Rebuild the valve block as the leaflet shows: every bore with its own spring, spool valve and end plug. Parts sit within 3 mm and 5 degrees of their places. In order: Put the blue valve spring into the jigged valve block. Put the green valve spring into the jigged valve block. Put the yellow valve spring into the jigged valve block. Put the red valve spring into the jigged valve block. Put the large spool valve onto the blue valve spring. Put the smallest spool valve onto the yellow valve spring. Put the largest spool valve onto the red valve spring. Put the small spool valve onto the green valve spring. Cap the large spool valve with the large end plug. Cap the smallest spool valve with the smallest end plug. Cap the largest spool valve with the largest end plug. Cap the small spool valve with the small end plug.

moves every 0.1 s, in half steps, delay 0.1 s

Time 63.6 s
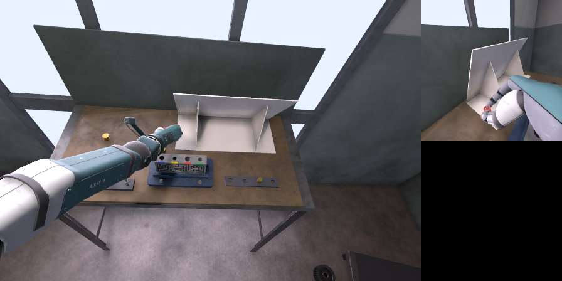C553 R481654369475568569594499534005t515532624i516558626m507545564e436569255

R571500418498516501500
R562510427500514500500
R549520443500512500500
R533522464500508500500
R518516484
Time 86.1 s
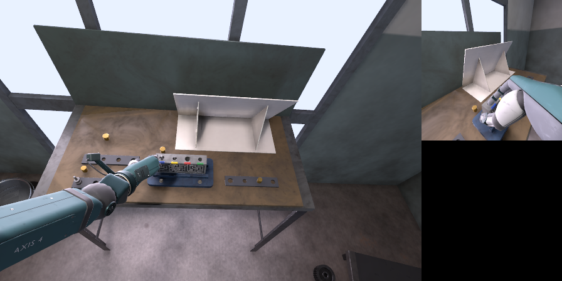C553 R459651338472571564592500540011t515529624i515566625m506543572e423554233

R397506467497482500500m500500502
R398512468498482501500m500500502
R398518468498480501500
R396524472497478500500
R397530477497478500500
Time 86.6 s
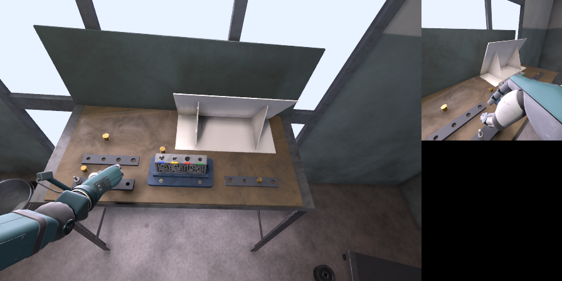C553 R433655329462573557583500555011t515529624i515566625m506543574e417551227

R404538485500478500500
R413546493500480500500
R434546501498484501500
R457538506498490501500
R477522506
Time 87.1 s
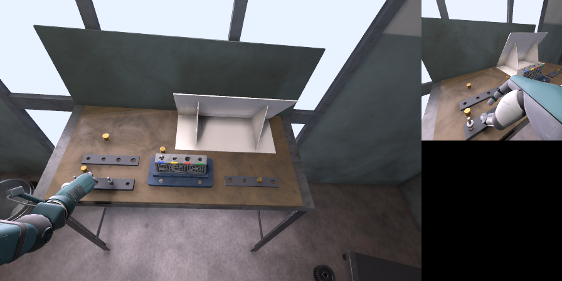C553 R414666327454573550574500567011t515529624i515566625m506543574e414553235

hold
hold
hold
R490514510500498500500
R481526521500494500500
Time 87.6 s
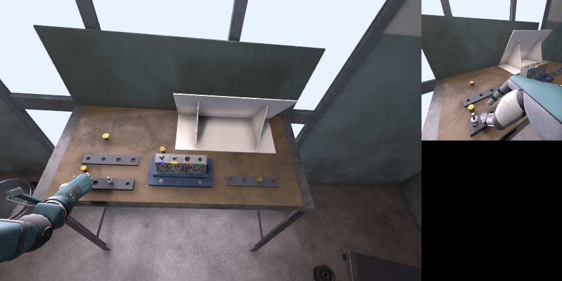C553 R412668328453573550573500568011t515529624i515565625m506543574e414554238

R473536527500494500500
R471536528500494500500
R475530523500494500500
R482520516
R491510507503498500500
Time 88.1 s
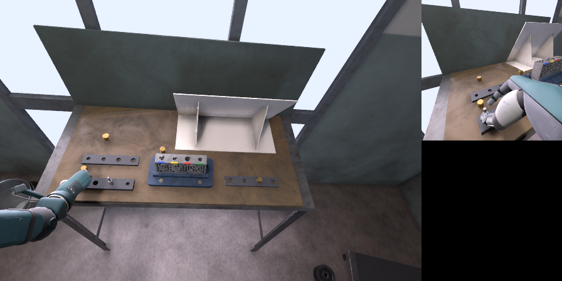C553 R406676334451573547569501572011t515529624i515565625m506543574e412560249

R495504504
R498502501500500500500
hold
hold
Rt500505500i500495500
hold
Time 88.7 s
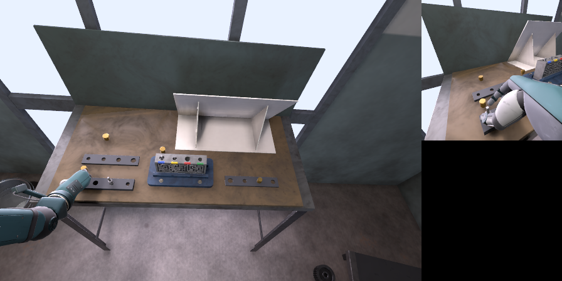C553 R405676335450573547569500572009t515529624i515565625m506543574e412561250

Ri500495500
Rt500504500i501495500
Rt500504500i501495500
Rt500504500i501495500
Rt500504500i500495500
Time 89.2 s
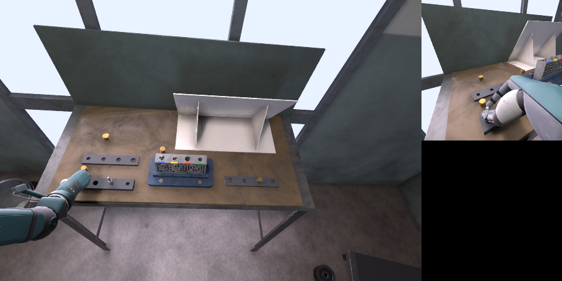C553 R405676335450573547569500572000t515536624i516557626m506543574e412561250

Ri500498500
Rt500503498i500496498
Rt500507497i501492496m500500497
Rt501509497i502491496
Rm500500497
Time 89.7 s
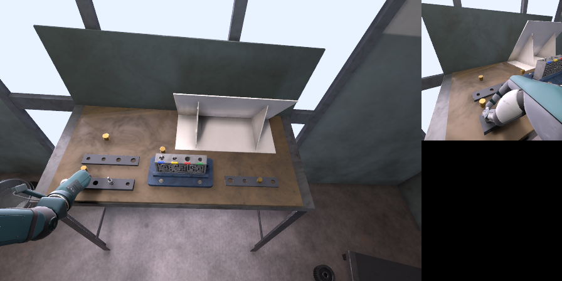C553 R405677335450573547569500572000t515537624i516555625m506543572e412561250

R500496500m500500497
R500484500m500500497
R500466500m500500497
R506446501
R515432503500502500500m500500497
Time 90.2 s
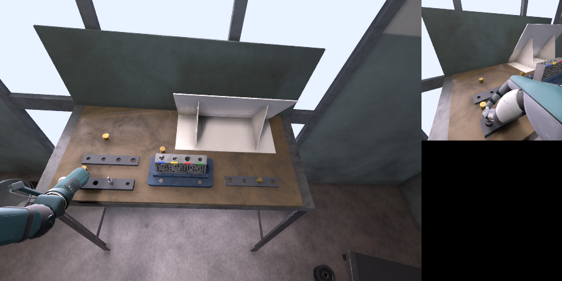C553 R406670335451573547569500572000t515538624i517555625m506543568e412557244

R541430506500508500500
R564434510500514500500
R584444512500518500500m500501497
R594456515500520500500
R599464516500520500500
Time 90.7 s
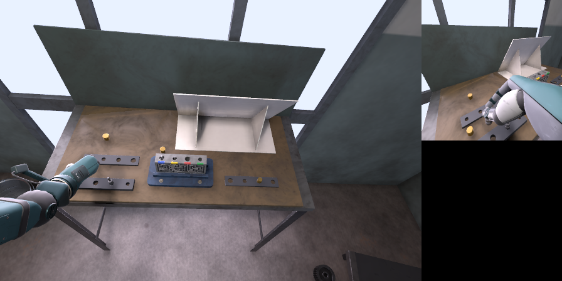C553 R423654338457573553578500563000t515538624i517555625m506544564e415552232

R602470516500520500500
R604476515500520500500
R606480515500520500500
R606482515499520498500
R606484515499518498500
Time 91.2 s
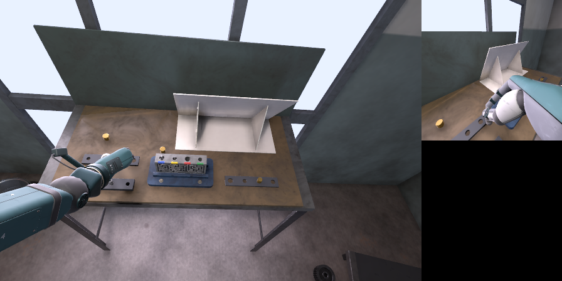C553 R450647342467573560588501547000t515538624i517555625m506544563e421553232

R606488515502518499500
R608492514502518499500
R608494514500518500500
R609496515500516500500
R606504515502516499500
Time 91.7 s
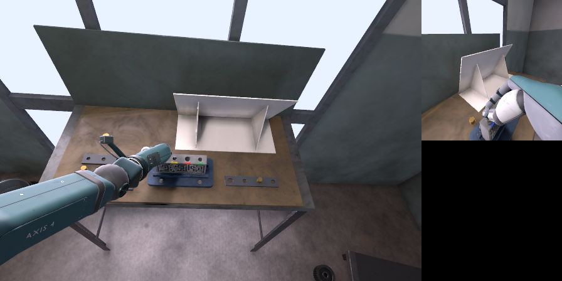C553 R478645347477573564594501533000t515538624i517555625m506544563e429557239

R602510513502514499500
R584518510500512497500
R563522506500508500500
R535518503
R516510500502502499500
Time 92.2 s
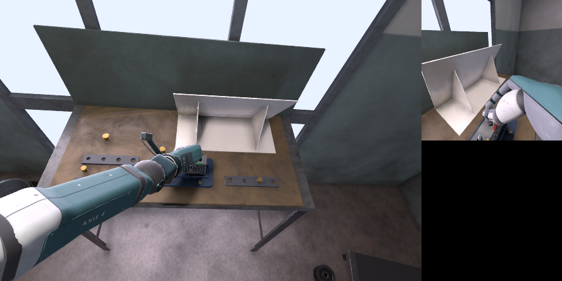C553 R497649350483573566597501524000t515538624i517555625m506544563e438563245

hold
hold
hold
hold
R499502498
R499504498
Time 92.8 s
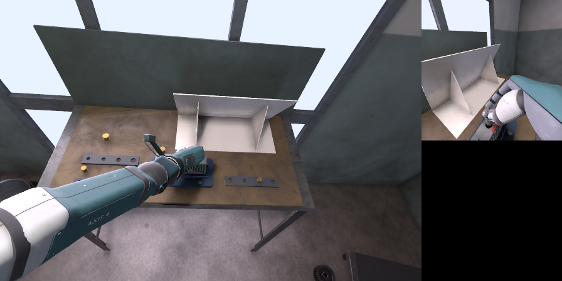C553 R497649350484573567597500524000t515538624i517555625m506544563e438563246

R497506500t502509497i500493498m500501499
R498508501
R498510501
R500508500
R500508500
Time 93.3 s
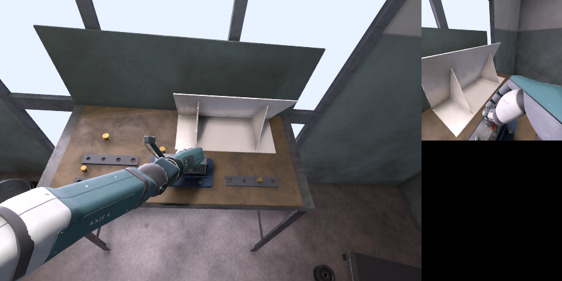C553 R497652350484573567597500524000t516538624i516556625m506545562e439564246

hold
hold
hold
R500494500t500507498i502491497
R500486500
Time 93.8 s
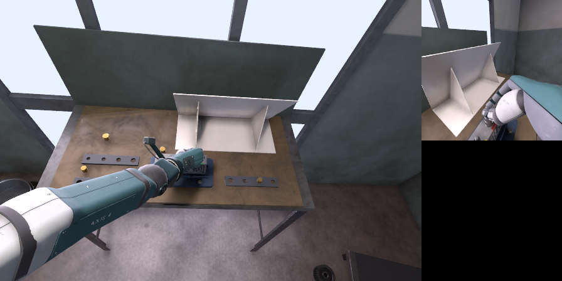C553 R497652350484573567597500524000t517538624i516556625m506545562e439564246

R500486500
hold
hold
hold
R503500500
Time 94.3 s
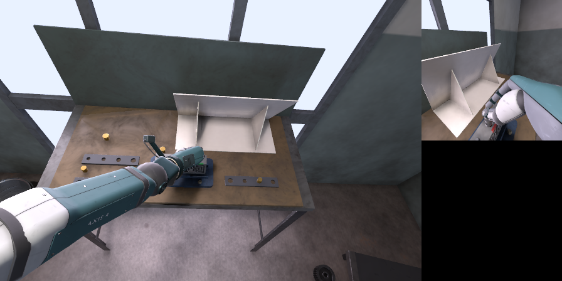C553 R497650350484573567597500524000t516538624i517555625m506545562e438563246

R506502501
R506504501
R503504500
R500502500
hold
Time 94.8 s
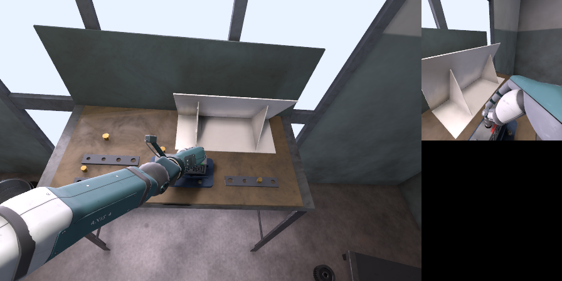C553 R498651350484573567597500524000t516538624i517555625m506545562e439564246

hold
R500502500
R500504500
R500506500
R500508500
hold
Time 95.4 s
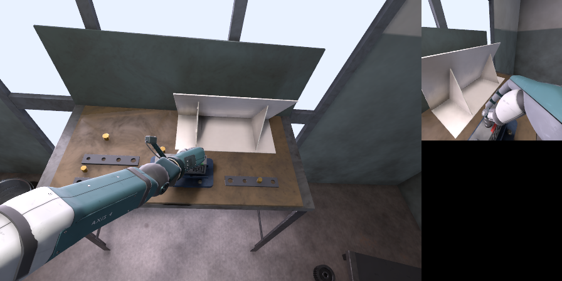C553 R498652350484573567597500524000t516538624i517555625m506545562e439564247

hold
R499500498
hold
R500500500
R500506500
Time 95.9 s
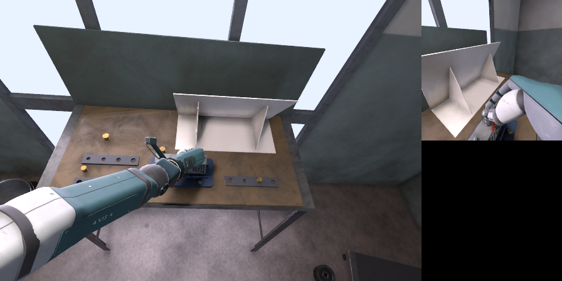C553 R498652350484573567597500524000t516538624i517555625m506545562e439564247

R498518501
R497528500
R498534501
R500532500
R500528500
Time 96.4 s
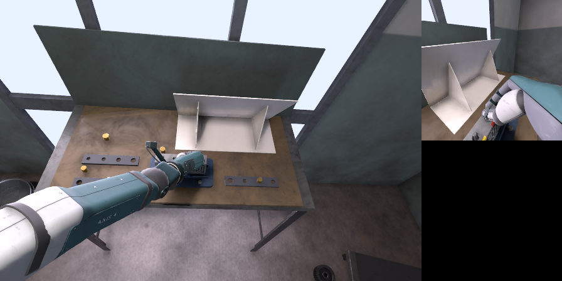C553 R497659350484573566597500524000t516538624i517555625m506545562e441567250

R500520500
hold
hold
hold
Rt500504499i500496499
R500498500t501500500i500499500
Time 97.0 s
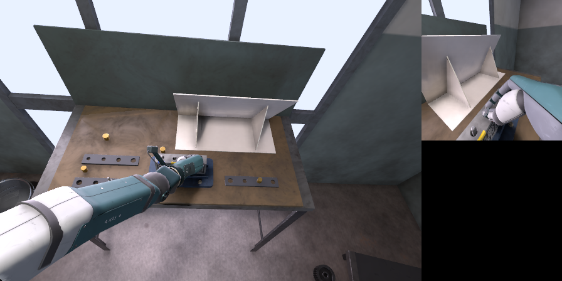C553 R498662350484573567597500524000t516538624i517555625m506545562e442568251

R500496500t500498500i500502500
R500494500t500496500i500504500
R499480498t500492500i499508499m500500502
R493466495m500497504
R467462481500498500500i499505500m500497506
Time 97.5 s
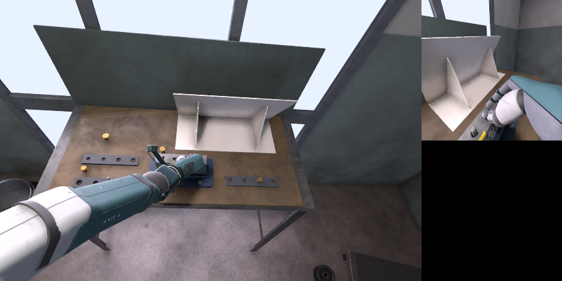C553 R497659350484573567597500524006t516532624i516562625m506545563e440566249

R439466464500494500500m500499508
R420476454500492500500
R412488450501492502500t499500500m500501504
R409498452501490502500m500500502
R406504452501490502500m500500502
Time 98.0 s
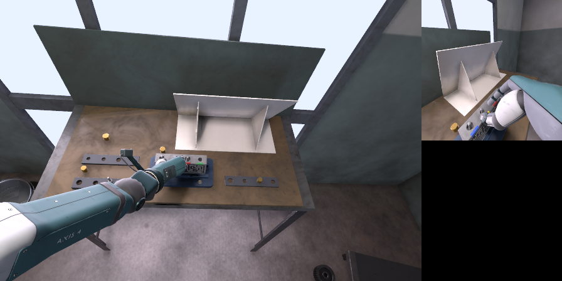C553 R479653339480572566596500529010t515529624i516565626m507543572e429556237

R404510453501488502500
R404516456501486502500
R405524461500486500500
R404528466500484503500
R409538475500484503500
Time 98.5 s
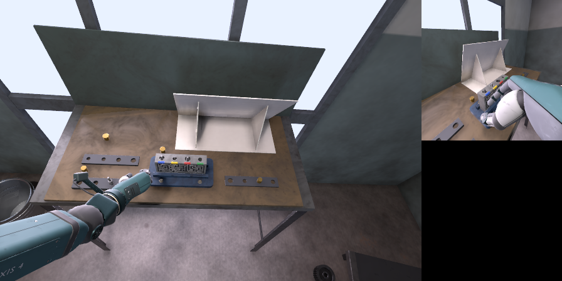C553 R455657327472571565592499540010t515529624i516565626m507543574e421552230

R418546486501484502500
R439544497501488502500m500500501
R461536505498492501500
R481522508
R491508505500498500500
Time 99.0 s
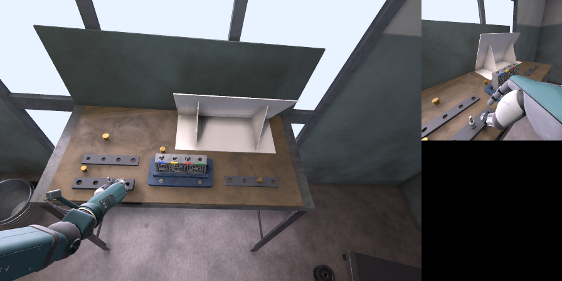C553 R439667325465571561587500549010t515529624i516565626m507543574e421555237

hold
hold
R493512513500498500500
R484524525500496500500
R479534535500494500500
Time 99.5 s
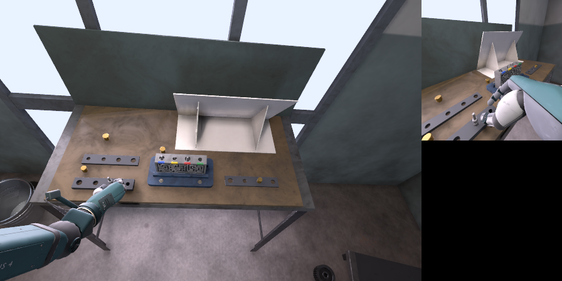C553 R437669327464571561586500551010t515529624i516565626m507543574e421556241

R476534534500492500500
R481528528
R487518518500496500500
R493512511
R497506505
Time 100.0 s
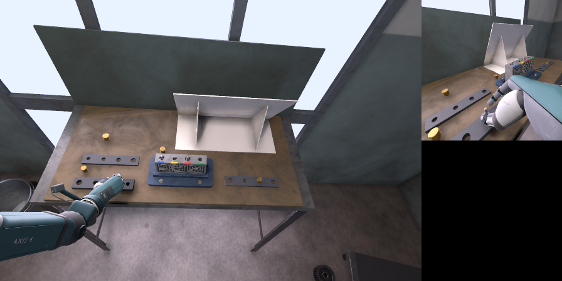C553 R433676334461571559583500555010t515529624i516565626m507543574e422561250

hold
hold
hold
Rt500505500i500495500
hold
Ri500494500
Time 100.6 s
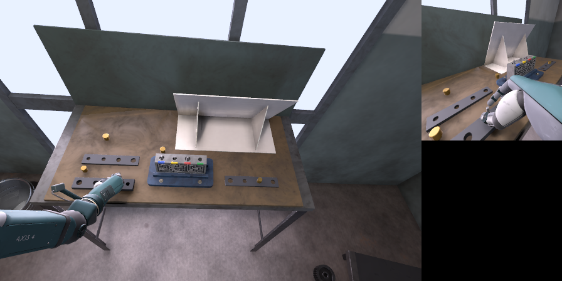C553 R432676335461571559583500555005t515532624i516562626m507543574e422561250

Rt500504500i500494500
Rt500504500i500494500
Rt500504500i501494500
Rt500504500i501494499
Rt501502499i501496498
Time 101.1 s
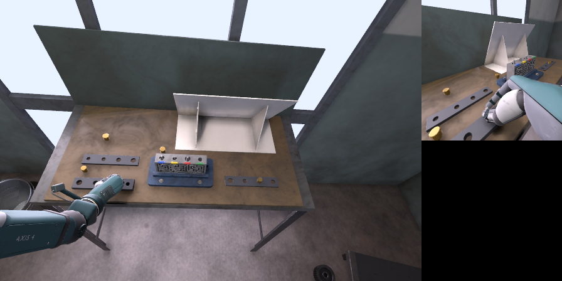C553 R432676335461571559583500555000t515536625i516555626m507543574e422561250

Rt501506498i501493497m500500498
Rt501510496i501491496m500500497
Rm500500497
Rm500500497
R500490500m500500497
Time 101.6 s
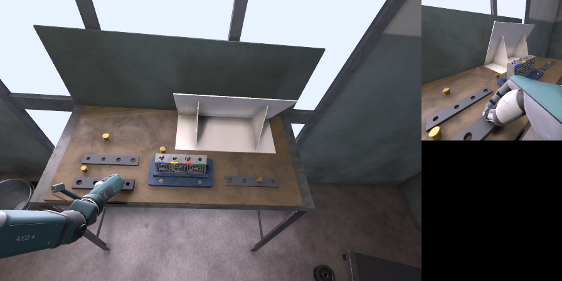C553 R432676335461571559583500555000t515537624i516554625m507543571e422561250

R500474500m500500497
R503452500
R511430501500502500500m500500497
R531420506500506500500
R560424511500512500500
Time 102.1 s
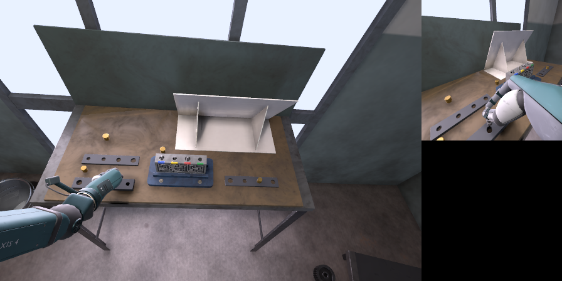C553 R436662335462571560585500553000t515537624i516554625m507544567e420555238

R583436518500516500500m500500497
R597448520500518500500
R603458520500518500500
R607466519502518499500m500501498
R610472520502518499500
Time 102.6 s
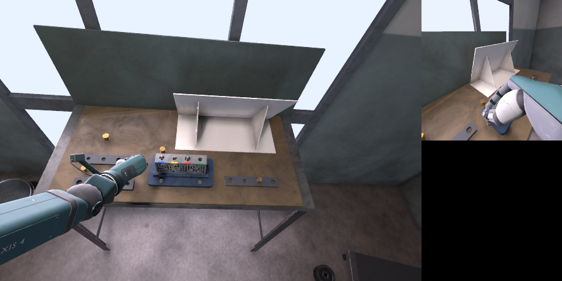C553 R460649341472571565592500539000t515537624i516554625m507544564e424554234

R613478520500518500500
R613484520500518500500
R613488520500516500500
R613494520502516499500
R615502519502514499500
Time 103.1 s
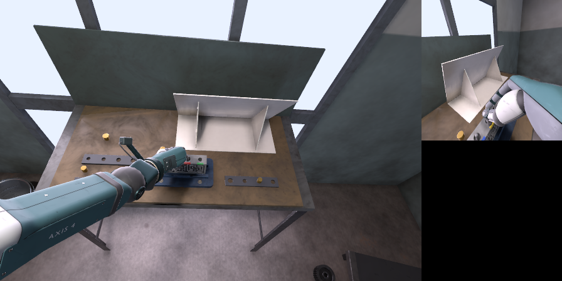C553 R490645347482571569597501525000t515537624i516554625m507545563e433559241

R602512516500512497500
R581524512500510500500
R555524508
R527516502502504499500
R510508497
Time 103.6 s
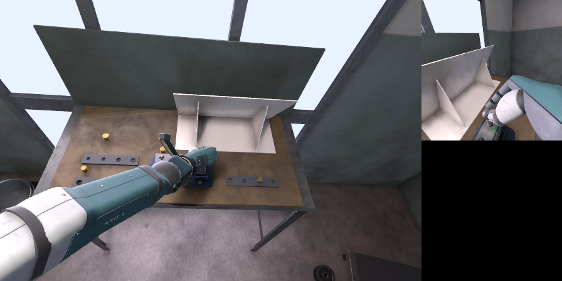C553 R508649350487571570599501517000t515537624i516554625m507545563e442566247

hold
hold
R500500500
hold
R500502500
R501504502
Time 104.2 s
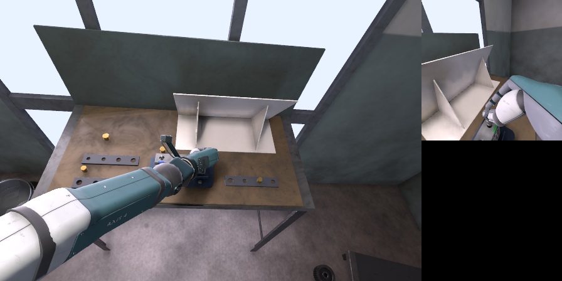C553 R508650350488570570599500517000t515537624i516554625m507545563e443566247

R501508502
R501508502
R500508500
R500508500
R500506500
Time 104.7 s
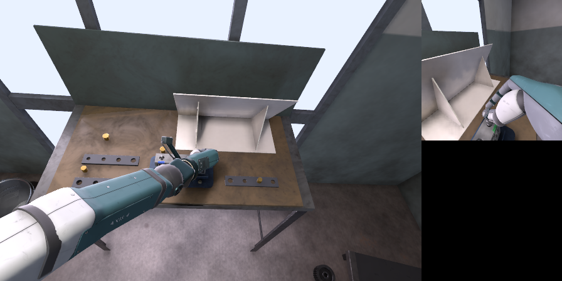C553 R509652350488570570599500517000t515537624i516554625m507545563e443567248

hold
hold
R500512500
R500524500
R500534500
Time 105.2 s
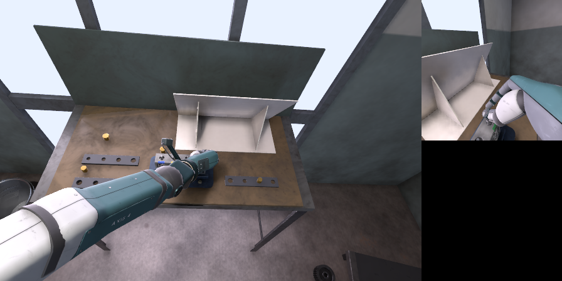C553 R509655350488570570599500517000t515537624i516554625m507545563e444568249

R500536500
R500532500
R499526498
R499514498
hold
